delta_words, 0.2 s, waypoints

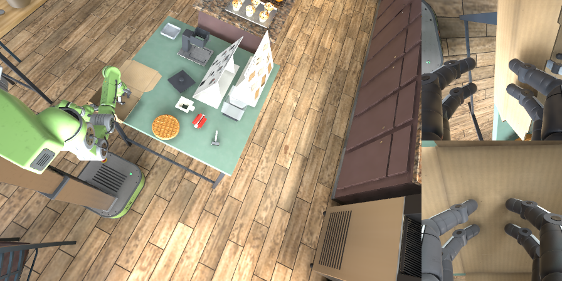R -442 1286 793, 0 100 0, -42 0 -91, 33, tips 18 -24 147, 18 25 147, -18 25 147, -18 -25 147. L -557 1229 629, 17 91 36, 39 -40 83, 40, tips 18 28 147, 18 -27 147, -18 -27 147, -18 29 147. Base. Camera 2064, 10 92 37, 99 -11 0

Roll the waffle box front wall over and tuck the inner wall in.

R down 14 near 3 tipaway 0 open 5i500504503m500504502r500498500 L left 3 up 3 near 8 tipaway 0 open 1t500500500i500500500r500500501 B500500500
